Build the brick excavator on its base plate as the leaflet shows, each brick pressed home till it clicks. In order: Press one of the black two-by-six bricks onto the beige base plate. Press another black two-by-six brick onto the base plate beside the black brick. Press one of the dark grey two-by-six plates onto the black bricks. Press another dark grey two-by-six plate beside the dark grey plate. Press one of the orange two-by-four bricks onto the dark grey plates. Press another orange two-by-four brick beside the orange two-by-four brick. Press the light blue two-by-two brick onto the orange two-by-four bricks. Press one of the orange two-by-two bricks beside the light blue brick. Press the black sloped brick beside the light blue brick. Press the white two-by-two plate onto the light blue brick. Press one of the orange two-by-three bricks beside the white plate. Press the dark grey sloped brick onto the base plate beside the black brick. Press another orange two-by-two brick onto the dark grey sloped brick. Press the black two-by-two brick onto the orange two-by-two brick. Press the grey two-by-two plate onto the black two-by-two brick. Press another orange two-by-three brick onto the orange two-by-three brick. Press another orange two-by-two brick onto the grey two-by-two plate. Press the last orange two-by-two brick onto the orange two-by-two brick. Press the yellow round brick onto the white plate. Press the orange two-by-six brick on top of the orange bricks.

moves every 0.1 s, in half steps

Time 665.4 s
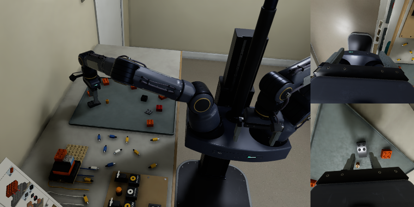C540 R430713514501600501443500582043e479633457 L593662398500600500401500513110e663587430

hold
hold
hold
R501500498
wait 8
R503500500499498502500
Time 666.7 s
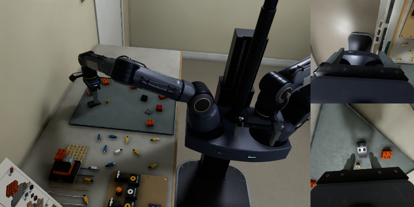C540 R430713514501600501443500582043e479633457 L593662398500600500401500513110e662587430

R503504500
R500510500500498500500
R498516499500496500500
R498522499e493516496
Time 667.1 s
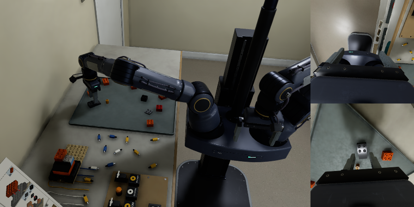C540 R430716514500600501441500581043e479634457 L593662398500600500401500513110e662587430

R500524500
R500524500
R503518500
R503512500
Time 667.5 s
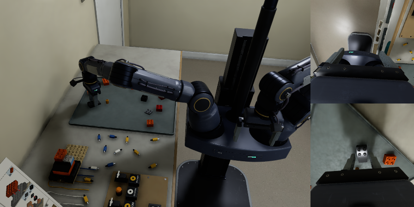C540 R430721514500600500441500581043e478637457 L593662398500600500401500513110e662586430

R503506500
R502502501
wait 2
R502498501500500500460
R502498501500500500460
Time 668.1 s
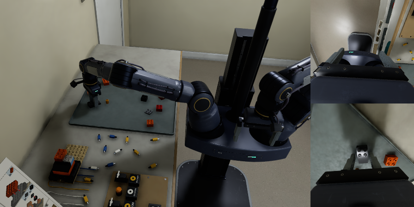C540 R430722513500600500441500581043e477637457 L593662398500600500401500513110e662586430

R502498501499500502460
hold
R502498501502500501469
hold
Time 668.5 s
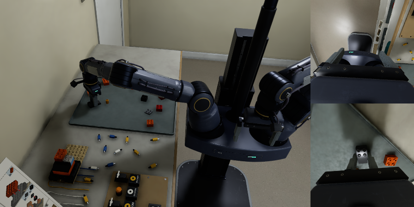C540 R430722514500600500441499581030e477637457 L593662398500600500401500513110e662586430

R503498500500500500500
hold
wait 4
R502496501
R502494501
